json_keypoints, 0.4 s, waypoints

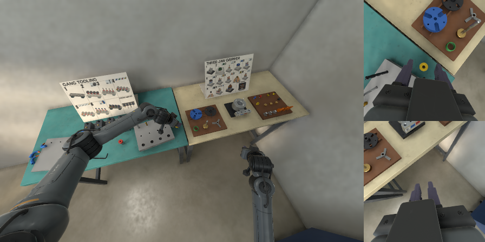R 531 -294 984, 61 -11 -79, -4 -99 11, 20. L 618 161 956, 43 -25 -87, -50 -86 0, 58. Base. Head 15 60. Camera 225 17 1674, 49 13 -86, 26 -97 0
{"right": {"points": [458.5, -280.4, 1078.3, 532.0, -273.7, 981.5, 530.4, -313.8, 985.9]}, "left": {"points": [566.5, 190.5, 1059.9, 598.6, 127.1, 955.7, 637.8, 194.1, 955.9]}, "base": [0.0, 0.0, 0.000], "head": [0.260, 1.039]}

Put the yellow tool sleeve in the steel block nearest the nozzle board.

{"right": {"points": [458.7, -281.2, 1078.9, 532.2, -274.5, 982.1, 530.6, -314.5, 986.5]}, "left": {"points": [567.3, 190.6, 1057.5, 599.6, 127.3, 953.4, 638.7, 194.3, 953.7]}}
